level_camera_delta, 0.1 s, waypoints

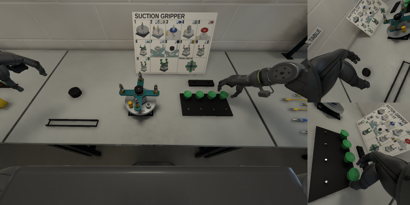R 348 429 334, 0 100 0, -71 0 71, 50, tips 13 8 104, 20 70 106, 5 71 106, -8 33 56, -18 33 50. L -398 269 259, 0 100 0, -42 0 -91, 64, tips 12 -1 105, 20 -78 105, 5 -78 105, -9 -34 56, -18 -33 50. Base. Head 0 57. Camera 491, 0 84 54, 100 0 0

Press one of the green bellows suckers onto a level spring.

R499521501500500500499t500500500i500500500m500500500r500500500l500500500 L500500500500499500501t500500500i500500500m501499500r500500500l500500500 B500500499 E498499
